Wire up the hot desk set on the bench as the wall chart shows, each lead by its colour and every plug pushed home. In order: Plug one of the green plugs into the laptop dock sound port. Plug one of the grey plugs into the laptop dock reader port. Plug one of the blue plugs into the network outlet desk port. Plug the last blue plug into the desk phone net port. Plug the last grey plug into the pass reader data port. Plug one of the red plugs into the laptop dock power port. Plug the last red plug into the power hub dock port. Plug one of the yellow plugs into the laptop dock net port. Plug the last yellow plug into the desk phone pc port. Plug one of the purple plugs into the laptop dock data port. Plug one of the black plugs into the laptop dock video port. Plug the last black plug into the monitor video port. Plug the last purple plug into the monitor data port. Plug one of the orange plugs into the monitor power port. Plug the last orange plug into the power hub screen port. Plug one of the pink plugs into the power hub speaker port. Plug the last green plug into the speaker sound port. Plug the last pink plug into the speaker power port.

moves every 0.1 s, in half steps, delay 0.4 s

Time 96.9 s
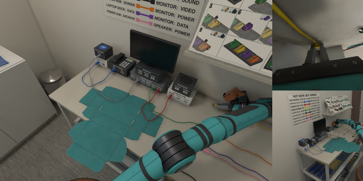C547 R625679393443564552433500426014

R472450490499504499500
R446434500496512496500
R416426509495522494500
R389422511492530491500
R373426498491536492500
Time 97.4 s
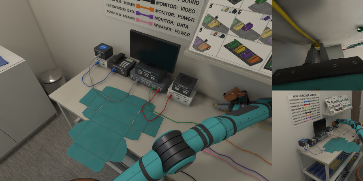C547 R625678392443564552433500426014

R366432475490538491500
R363442459489538494500
R356452456489538495500
R349462471489540495500
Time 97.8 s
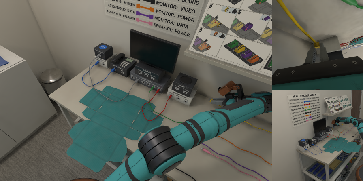C547 R612667393451567556425500434014

R343472499491540495500
R343478530493540496500
R350486559496540498500
R356492577498542499500
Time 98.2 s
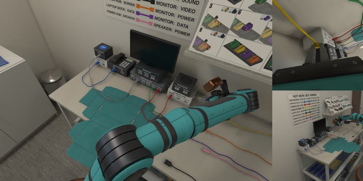C547 R590658388466571561412499452014

R359496584500544500500
R359498587500544498500
R360498586502546498500
R359500586504546498500
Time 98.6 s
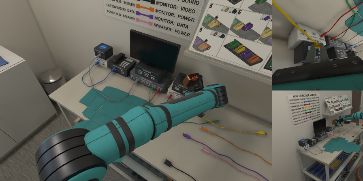C547 R565655392482574564404499473014

R357502582508548498500
R359504578508548498500
R365506571510546499500
R375508567510542499500
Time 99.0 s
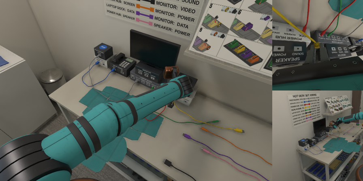C547 R543655406498575567400500498014

R388514561512536497500
R400514557512532497500
R412520553509528497500
R420524553507526497500
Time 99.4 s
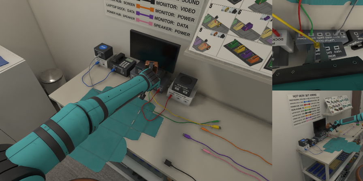C547 R519657420519572567404500527014

R426530551507524497500
R432536552508522498500
R442544548508520498500
R461552545506516499500
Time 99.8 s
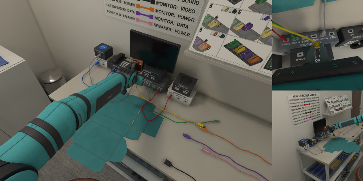C547 R506660428531568567409500541014

R480550537
R496542528
R503530519
R503516508
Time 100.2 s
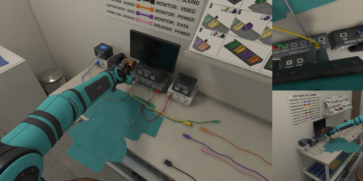C547 R494667437540565565415500553014

hold
hold
hold
hold
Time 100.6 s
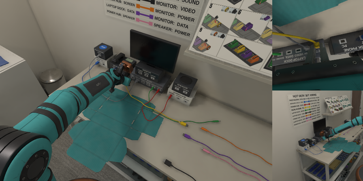C547 R494673442542564564416500555014

hold
hold
R502496496
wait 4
R502498499
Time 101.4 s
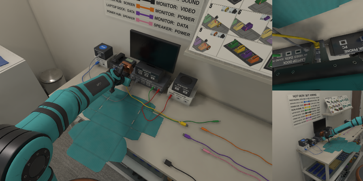C547 R494674442542564564416500555014

R505498504501502497500
R509500506
R511500510
R510498508
R508496509
R508496509
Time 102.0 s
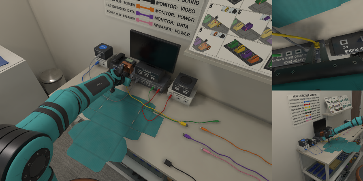C547 R494674442542564564416500555014

R508496509
R509498511
R509498511
R510498512
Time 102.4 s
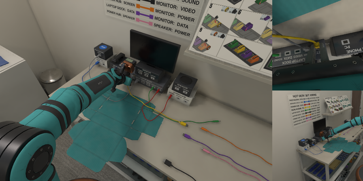C547 R496674444543564564417500555014

R511498512
R511498512
R511498512
R509500511
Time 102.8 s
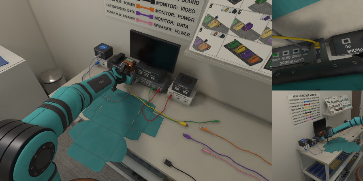C547 R497674445543564564417501555014

R512500511
R501498497502500499500
hold
hold
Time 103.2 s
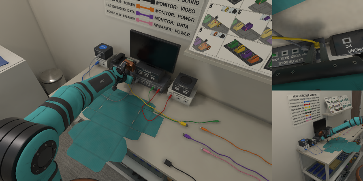C547 R497674446543565563417501555014

hold
hold
hold
R503500498500502500514
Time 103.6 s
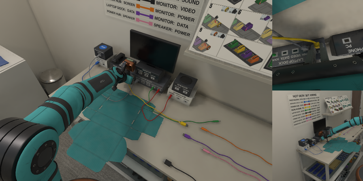C547 R497674446543564564417501555014

R503500498500502500508
hold
hold
R498488494
R493474486
